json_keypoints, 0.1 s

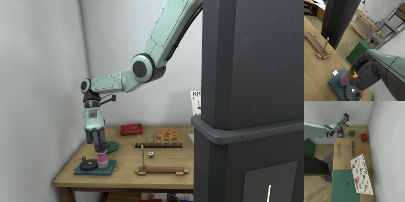R 381 337 873, 0 -1 -100, -100 7 0, 20, tips 20 37 148, 31 77 150, 8 76 150, -13 49 74. Base. Camera -502 328 1321, 93 -24 -29, -26 -96 -5
{"arm": {"points": [380.5, 338.2, 992.9, 400.7, 336.1, 873.0, 360.7, 338.8, 872.9], "thumb": [19.5, 37.3, 148.3], "index": [30.5, 76.5, 149.9], "middle": [8.2, 76.4, 149.8], "ring": [-13.3, 48.5, 73.6]}, "base": [0.0, 0.0, 0.000]}

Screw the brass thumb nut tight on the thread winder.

{"arm": {"points": [380.7, 336.3, 992.8, 392.1, 330.9, 872.8, 369.4, 342.2, 872.8], "thumb": [22.1, 61.2, 140.3], "index": [28.5, 63.4, 145.9], "middle": [7.3, 64.8, 144.9], "ring": [-13.3, 49.5, 70.6]}}
